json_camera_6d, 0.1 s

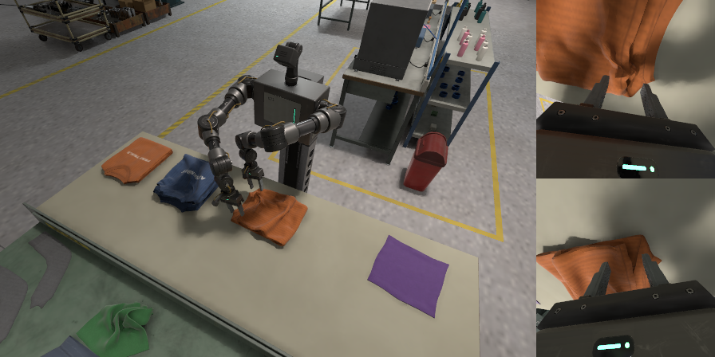R -156 167 1412, 23 76 60, -83 -17 53, 56. L -62 48 1528, 19 82 55, -84 -15 52, 56. Base. Camera 2016, 2 -70 -72
{"right": {"position": [-0.156, 0.167, 1.412], "rotation": [-0.511, 0.623, -0.593, -0.829, -0.174, 0.532], "gripper": 0.056}, "left": {"position": [-0.062, 0.048, 1.528], "rotation": [-0.504, 0.558, -0.659, -0.843, -0.153, 0.516], "gripper": 0.056}, "base": [0.000, 0.000, 0.000]}

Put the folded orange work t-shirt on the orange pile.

{"right": {"position": [-0.157, 0.161, 1.408], "rotation": [-0.512, 0.619, -0.595, -0.849, -0.259, 0.461], "gripper": 0.058}, "left": {"position": [-0.065, 0.043, 1.523], "rotation": [-0.496, 0.560, -0.664, -0.864, -0.240, 0.444], "gripper": 0.058}, "base": [0.000, 0.000, 0.000]}
